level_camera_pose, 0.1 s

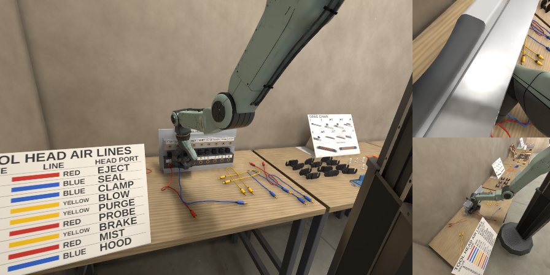R -113 445 818, -49 87 -7, 84 50 20, 0, tips 22 43 129, 25 68 131, 8 54 76, -14 51 67. Base. Camera 491, 2 32 95, 100 -6 0
R472611454451587493584550520000t500500500i500500500m500500500r500500500 B500500500

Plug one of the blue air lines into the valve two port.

R471611456450587493584550521000t504519490i504480487
